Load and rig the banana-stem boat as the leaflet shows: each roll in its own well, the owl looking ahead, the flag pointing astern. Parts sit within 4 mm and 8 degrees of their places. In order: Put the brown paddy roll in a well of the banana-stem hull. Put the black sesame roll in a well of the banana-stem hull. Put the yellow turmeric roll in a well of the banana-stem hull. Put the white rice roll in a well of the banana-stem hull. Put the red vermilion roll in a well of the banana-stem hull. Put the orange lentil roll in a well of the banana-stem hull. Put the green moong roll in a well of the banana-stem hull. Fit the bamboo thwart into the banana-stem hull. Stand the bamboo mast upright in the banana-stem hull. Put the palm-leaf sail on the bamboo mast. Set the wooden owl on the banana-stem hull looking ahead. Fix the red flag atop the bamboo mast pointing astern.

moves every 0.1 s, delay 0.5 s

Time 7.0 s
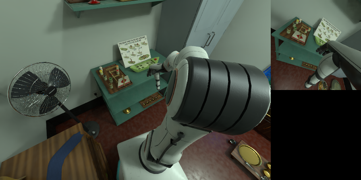C550 R533641391500600499466501594136t521485675i530648677m506649678r482650673l460647646e523534272

hold
B502498501
B506493503
B512486505
R501500501 B519478507
B525472510
B530466513
B534461514
B539456516
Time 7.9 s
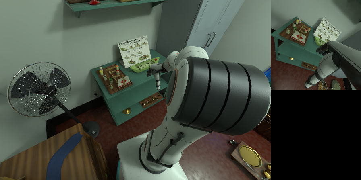C549 R537637396500600500465500594136t521485675i530648677m506649678r482650673l460647646e529530278

B542454517
B544451518
B545449519
B546448519
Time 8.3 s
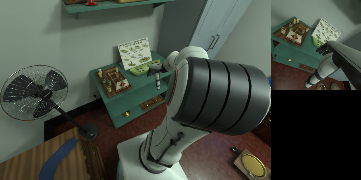C549 R535638396500600499465500594136t521485675i530648677m506649678r482650673l460647646e526531275

B546449519
B544451518
B542453518
B540455517
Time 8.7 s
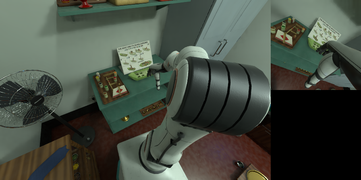C549 R540637397500600499463501593136t521485675i530648677m506649678r482650673l460647646e534530279

B535459515
B530465512
B525471510
B520478508
